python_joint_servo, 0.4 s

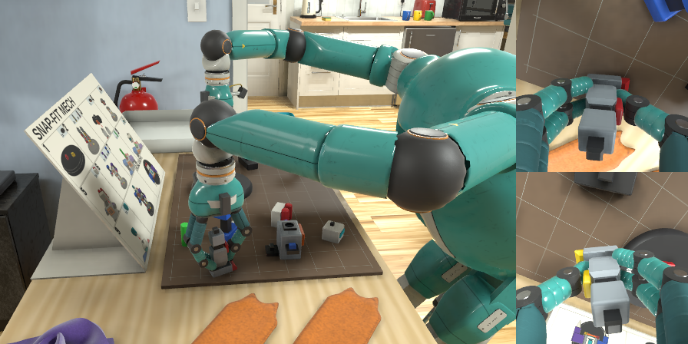R joints 117 54 -74 81 -81 93 106, 582 -132 922, -1 3 -100, -61 79 3, 17, tips 0 -17 144, 12 18 146, -12 18 147. L joints 104 75 -70 91 -85 89 -114, 560 292 870, 0 0 -100, -91 -42 0, 18, tips 0 18 144, 12 -17 146, -12 -17 146. Torso joints 377. Base. Camera 512 914 1302, -2 -91 -41, -100 2 1
right.servo_j([2.048, 0.948, -1.291, 1.415, -1.409, 1.629, 1.847])
right.gripper.move(0.017)
right.move_thumb(0.000, -0.017, 0.144)
right.move_index(0.012, 0.018, 0.146)
right.move_middle(-0.012, 0.018, 0.147)
left.servo_j([1.813, 1.305, -1.229, 1.593, -1.475, 1.559, -1.992])
left.gripper.move(0.018)
left.move_thumb(0.000, 0.018, 0.144)
left.move_index(0.012, -0.017, 0.146)
left.move_middle(-0.012, -0.017, 0.146)
torso.move(0.377)
base.move(0.000, 0.000, 0.000)

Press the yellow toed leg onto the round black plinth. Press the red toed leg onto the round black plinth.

right.servo_j([2.075, 0.809, -1.291, 1.315, -1.402, 1.618, 1.990])
right.gripper.move(0.002)
right.move_thumb(0.000, 0.012, 0.129)
right.move_index(0.012, -0.007, 0.135)
right.move_middle(-0.012, -0.007, 0.136)
left.gripper.move(0.003)
left.move_thumb(0.000, -0.009, 0.130)
left.move_index(0.012, 0.007, 0.135)
left.move_middle(-0.012, 0.006, 0.136)
